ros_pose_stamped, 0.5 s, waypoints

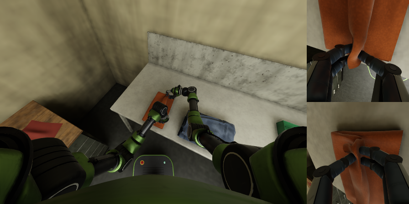R 681 -143 67, 25 47 -85, -34 -78 -53, 3, tips 0 -10 143, 12 10 144, -12 10 144. L 430 -30 69, 20 32 -93, -39 -84 -37, 4, tips 0 7 142, 12 -14 146, -12 -13 146. Base. Head 0 57. Camera 104 -1 862, 54 0 -84, 0 -100 0
right_pose: {position: {x: 0.6810, y: -0.1431, z: 0.0674}, orientation: {x: -0.940, y: 0.201, z: -0.077, w: 0.266}}
right_gripper: {position: 0.0033}
right_thumb: {thumb_x: 0.0000, thumb_y: -0.0102, thumb_z: 0.1428}
right_index: {index_x: 0.0115, index_y: 0.0104, index_z: 0.1444}
right_middle: {middle_x: -0.0115, middle_y: 0.0102, middle_z: 0.1444}
left_pose: {position: {x: 0.4301, y: -0.0305, z: 0.0694}, orientation: {x: -0.957, y: 0.218, z: -0.065, w: 0.180}}
left_gripper: {position: 0.0038}
left_thumb: {thumb_x: 0.0000, thumb_y: 0.0074, thumb_z: 0.1420}
left_index: {index_x: 0.0115, index_y: -0.0136, index_z: 0.1465}
left_middle: {middle_x: -0.0115, middle_y: -0.0134, middle_z: 0.1464}
base: {forward: 0.0000, left: 0.0000, turn_left: 0.000}
head: {pan: -0.001, tilt: 1.001}

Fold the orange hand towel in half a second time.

right_pose: {position: {x: 0.6860, y: -0.1339, z: 0.0773}, orientation: {x: -0.942, y: 0.201, z: -0.073, w: 0.259}}
right_gripper: {position: 0.0000}
right_thumb: {thumb_x: 0.0000, thumb_y: 0.0044, thumb_z: 0.1357}
right_index: {index_x: 0.0115, index_y: -0.0007, index_z: 0.1401}
right_middle: {middle_x: -0.0115, middle_y: -0.0006, middle_z: 0.1397}
left_pose: {position: {x: 0.4338, y: -0.0230, z: 0.0778}, orientation: {x: -0.958, y: 0.216, z: -0.074, w: 0.171}}
left_gripper: {position: 0.0000}
left_thumb: {thumb_x: 0.0000, thumb_y: -0.0050, thumb_z: 0.1359}
left_index: {index_x: 0.0115, index_y: 0.0019, index_z: 0.1400}
left_middle: {middle_x: -0.0115, middle_y: 0.0021, middle_z: 0.1398}
base: {forward: -0.0002, left: -0.0002, turn_left: 0.000}
head: {pan: 0.002, tilt: 1.001}
